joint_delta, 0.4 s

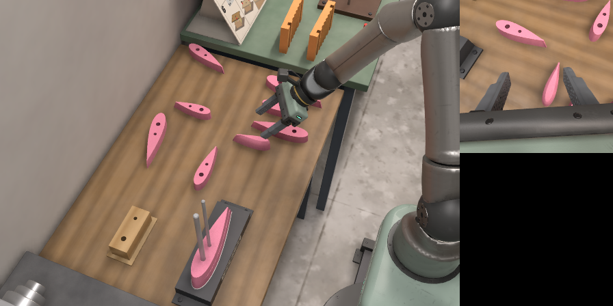R joints 60 34 22 122 73 32 41, 494 -202 894, 61 35 -71, 50 -87 0, 70. Torso joints 508. Base. Camera 221 639 1985, 24 -53 -81, -92 -38 -2

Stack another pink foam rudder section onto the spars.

R541517500485611449473500
